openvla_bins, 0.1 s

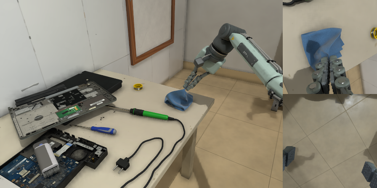R 701 -212 837, 5 86 50, -98 13 -12, 116. L 184 -35 785, -37 60 71, -72 -67 19, 2. Camera 465, -5 -86 -50

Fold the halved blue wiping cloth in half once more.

128 128 128 128 128 128 255 133 132 124 134 124 135 0
